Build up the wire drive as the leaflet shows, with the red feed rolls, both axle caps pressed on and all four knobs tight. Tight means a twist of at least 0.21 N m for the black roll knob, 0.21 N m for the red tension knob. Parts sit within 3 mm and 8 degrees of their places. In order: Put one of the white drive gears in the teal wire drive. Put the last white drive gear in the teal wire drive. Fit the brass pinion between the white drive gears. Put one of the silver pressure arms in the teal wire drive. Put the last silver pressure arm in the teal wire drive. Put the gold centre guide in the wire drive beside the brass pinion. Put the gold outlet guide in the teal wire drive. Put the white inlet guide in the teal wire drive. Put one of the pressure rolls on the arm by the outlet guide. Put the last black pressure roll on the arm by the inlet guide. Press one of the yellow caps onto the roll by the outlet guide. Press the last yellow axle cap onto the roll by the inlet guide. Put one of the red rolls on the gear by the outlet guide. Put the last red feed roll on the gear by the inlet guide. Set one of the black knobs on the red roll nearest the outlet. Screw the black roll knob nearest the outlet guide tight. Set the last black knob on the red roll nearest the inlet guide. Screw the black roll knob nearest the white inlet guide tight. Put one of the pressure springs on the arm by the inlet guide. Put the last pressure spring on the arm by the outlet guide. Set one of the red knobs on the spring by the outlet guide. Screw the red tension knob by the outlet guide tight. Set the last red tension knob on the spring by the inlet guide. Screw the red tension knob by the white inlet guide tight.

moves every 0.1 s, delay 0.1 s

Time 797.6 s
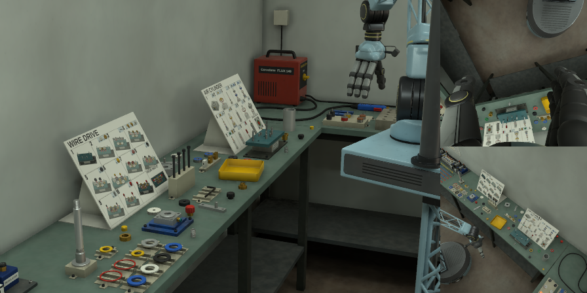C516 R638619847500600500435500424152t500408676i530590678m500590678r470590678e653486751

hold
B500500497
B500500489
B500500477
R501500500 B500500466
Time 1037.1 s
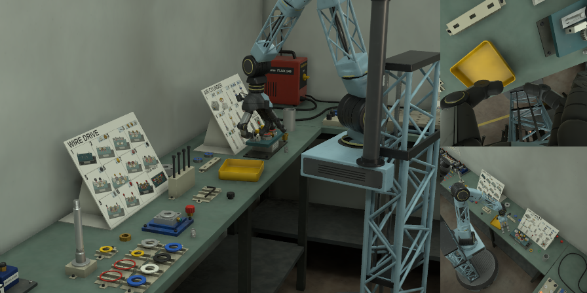C516 R533669857500600501573499568037t500469657i530622660m500529660r470622659e586514798

R482500443499486500500i500503497e512498487
R482500443499486500500i500504496e510499486
R482500443499486500500e508500487
R482499443499485500500i500503497e505500487
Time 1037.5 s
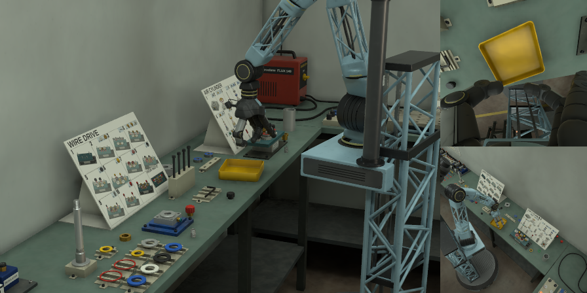C516 R525669828501600502555498583037t500469657i530621660m500529660r470622659e593514790

R482500443498485500500e502500486
R483501443498485501500e498502484
R482504443499484501500i500503497e495505481
R482509444499484500500
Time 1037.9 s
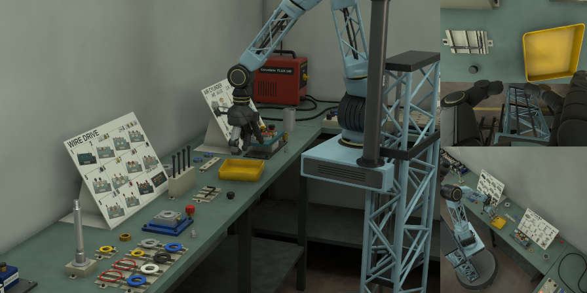C516 R517669803500600501534499594037t500469657i530620661m500529660r470622659e592515782

R483518448499486500500i500503497
R485525454499488500500i500503497
R489528465499490501500i500503497
R493527477498492501500i500503497
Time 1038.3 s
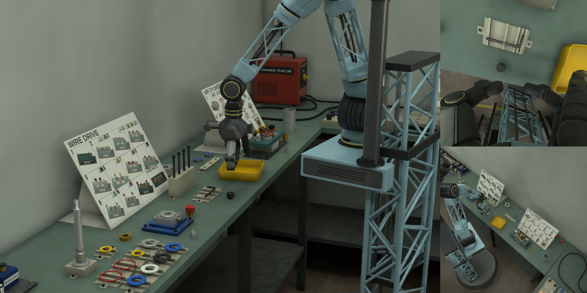C516 R511676783501600502516498599037t500469658i530618663m500529660r470622659e585519773

R496521490
R498514498499499500500
hold
hold
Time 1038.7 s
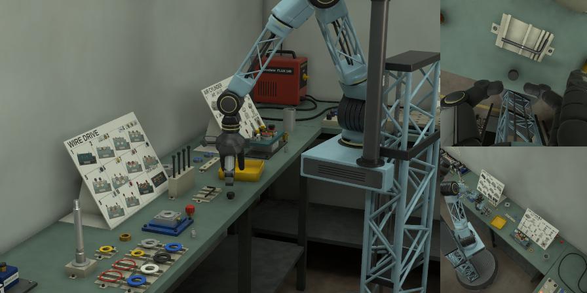C516 R509686777501600501508499600037t500469658i530616665m500529660r470622659e577524767

R500500501i500506495
hold
hold
Ri500505496
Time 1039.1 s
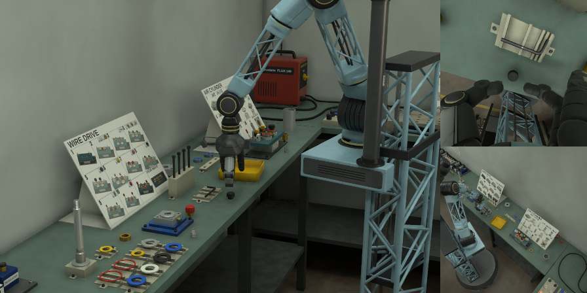C516 R509686777500600501508499600037t500469658i530618663m500529660r470622659e577524768

Ri500505496
Ri500505496
R500501501i500504496
R500504501
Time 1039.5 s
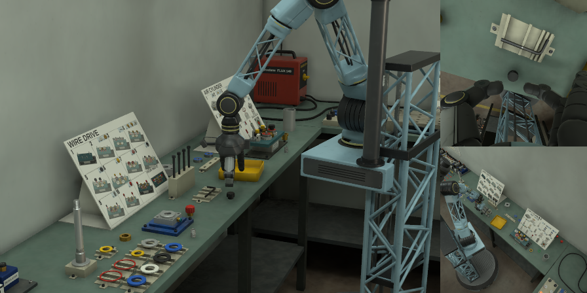C516 R509686777500600500509500600037t500469658i530623659m500529660r470622659e577524768

R501509500i500503497
R501514500i500505496
R501516501
R501516501499500501500i500503497
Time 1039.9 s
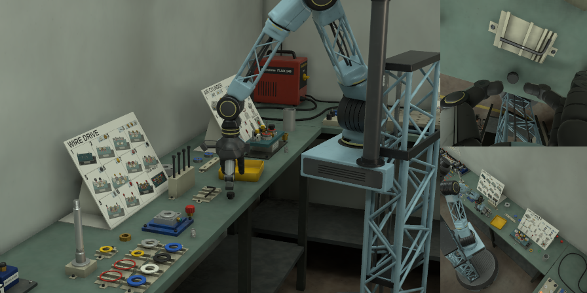C516 R509691777500600501509499600037t500469658i530624658m500529660r470622659e573526766

R500514500
R501511500
R500508500
R500504500500500500500
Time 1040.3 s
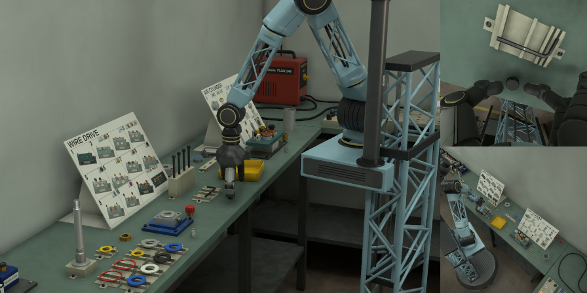C516 R509696777500600500508500600037t500469658i530625656m500529660r470622659e569528767

hold
Rt500501500m500499500r500503497
Rt500504500m500496500
Rt500505500m500495500
Rm500495500r500503497
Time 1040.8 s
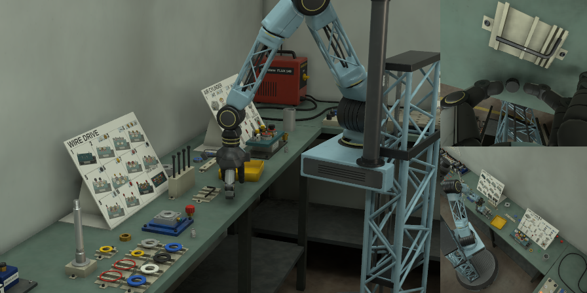C516 R509697777500600500508500600035t500470657i530625656m500528660r470621660e568529766

Rt500503500m500495500
Rt500503500m500495500
Rm500495500
Rt500503500m500495500
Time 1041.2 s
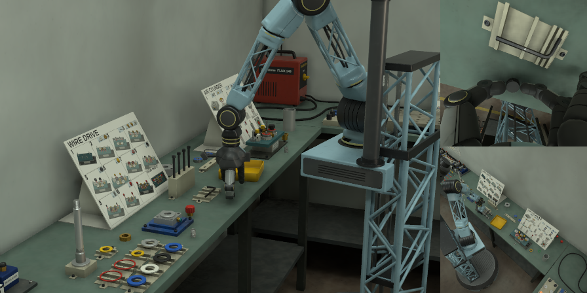C516 R509697777500600500508500600024t500474658i530625656m500521660r470621661e568529766

Rt500502498i500498502m500495497r500503497
Rt500507496i500493506m500487493r500500499
Rt500512493m500479487r500496503
Ri500493506m500480489r500494505
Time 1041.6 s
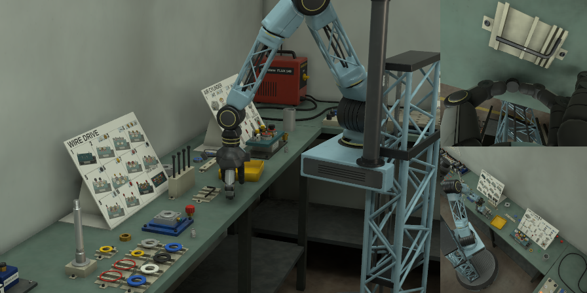C516 R509697777500600500508500600021t500475657i530622660m500519659r470618663e568529766

Rt500514494i500492506m500479489r500495504
Rt500514493i500492506r500496503
Ri500492506m500478488
Ri500492505r500497502
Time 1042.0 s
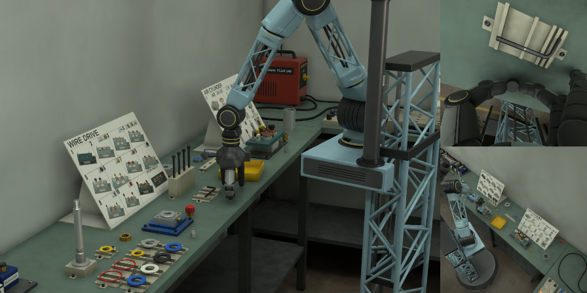C516 R509697777500600500508500600020t500475658i530612667m500519660r470610669e568529766

R501496501i500492505
R501491502500499500500
R503484508500492500500i500493504r500499500
R505478517500483500500
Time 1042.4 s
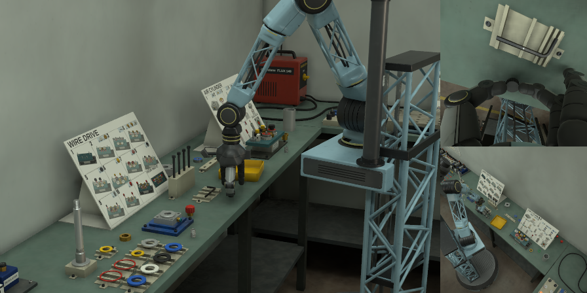C516 R510695778499600500506500600020t500475658i530604672m500519660r470608670e570528767

R507472526500475500500r500497502
R509468531500471500500i500497501r500494503
R510468533501469499500
R510469535501468499500i500498501r500497502
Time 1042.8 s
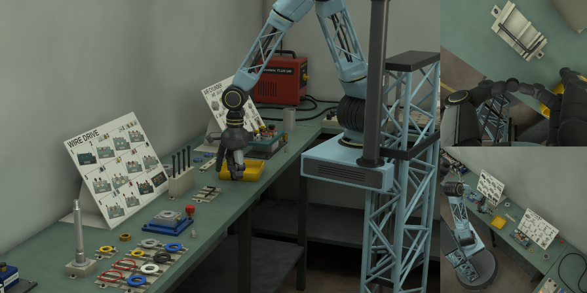C516 R514680791499600500462500592020t500475658i530598675m500519660r470602673e582518784

R510473536500468499500i500497501r500496502
R511477538500469499500
R512482539501469500500r500499500
R512487541501468500500i500499500r500499500
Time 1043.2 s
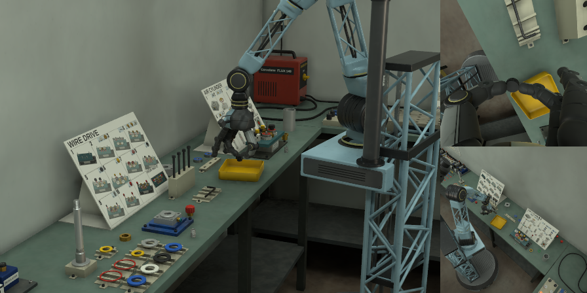C516 R518671806499600499427500568020t500475658i530595676m500519660r470598675e591513794

R512491542501469499500r500498501
R511495541501471499500
R512498540501472500500m500479488r500497501
R512500541501472500500
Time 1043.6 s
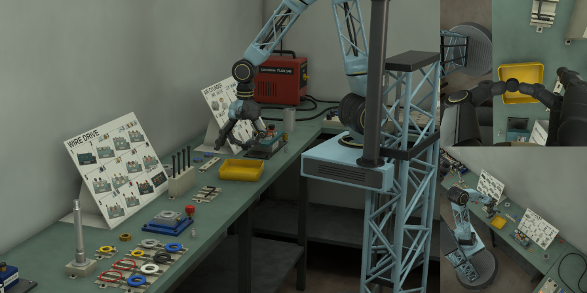C516 R524667826499600499403500523020t500475658i530595676m500519660r470597676e597511804

R512500541501472499500e498500507
R512500540501473499500e497501506
R512500540501473500500
R512500541501472500500
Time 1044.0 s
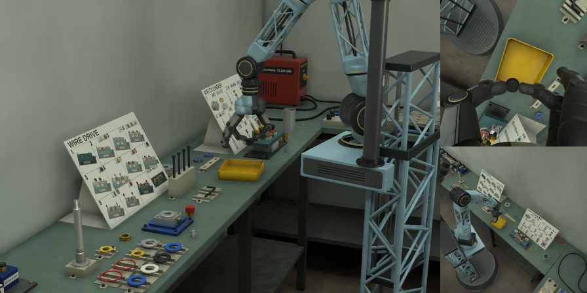C516 R528667841500600499401500486020t500475658i530595676m500519660r470595676e597511807

R512500541501472500500
R511500540501473500500
R511500540501473499500
R511500540501472499500
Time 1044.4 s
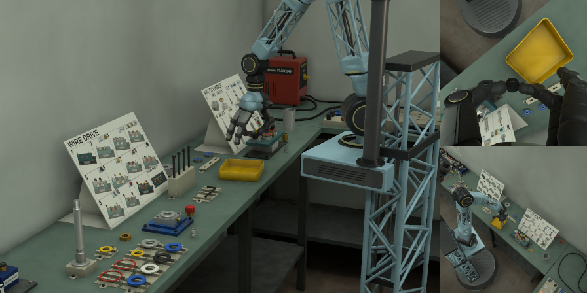C516 R533667859500600499416499446020t500475658i530595676m500519660r470595676e596512812

R512500540501472500500
R512500541501473500500
R512500541501472500500
R512500542501471500500
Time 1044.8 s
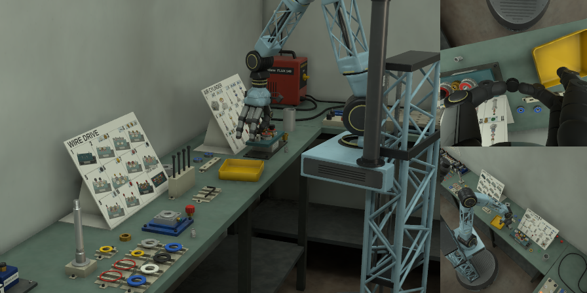C516 R539667880500600499451500413020t500475658i530595676m500519660r470595676e592514821

R513500542501471500500
R512500541501471500500
R511500538501470500500e492505518
R510500534501469500500
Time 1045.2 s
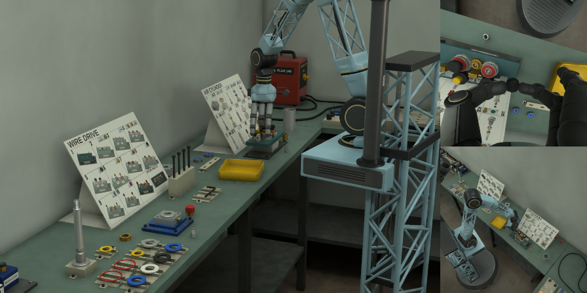C516 R544667895500600500488500401020t500475658i530595676m500519660r470595676e590515828

R509502530501476500500
R509504528501486500500
R505507519501494500500
R502512507
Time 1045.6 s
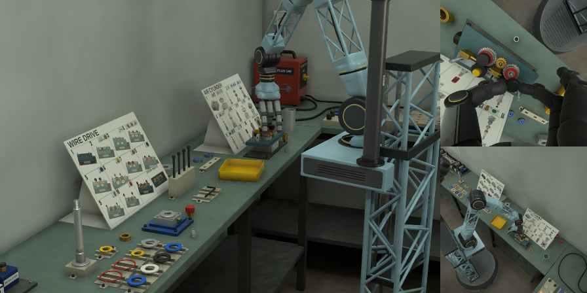C516 R548669909500600500519500402020t500475658i530595676m500519660r470595676e587518837

R500510501
R500504500500500500500
hold
hold
